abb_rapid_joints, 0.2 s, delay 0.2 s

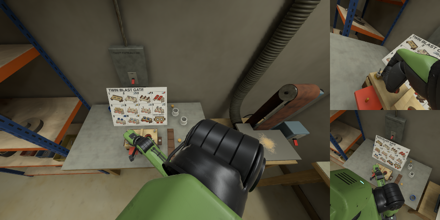R joints -13 -5 110 -40 1, 469 -123 91, 33 8 -94, 94 -6 33, 0, tips 21 44 80, 17 50 125, 6 43 75, -10 40 66. Torso joints 890. Base. Head -49 52. Camera 100 -57 778, 41 -47 -78, -75 -66 0
MoveAbsJ [-13.4,-4.8,109.8,-40.1,0.8], vmax, fine, tool0;
g_MoveTo 0.0;
Set_thumb [21.0,44.1,80.3];
Set_index [17.1,49.8,125.0];
Set_middle [6.2,43.3,74.7];
Set_ring [-10.0,40.2,66.3];
Set_torso [889.7];
Set_base [0.0,0.0,0.0];
Set_head [-48.7,51.6];

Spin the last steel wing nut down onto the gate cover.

MoveAbsJ [-15.6,-4.9,111.6,-39.3,0.4], vmax, fine, tool0;
Set_thumb [21.6,44.7,80.9];
Set_index [17.1,47.2,124.5];
Set_middle [6.2,43.3,74.6];
Set_ring [-10.0,40.2,66.2];
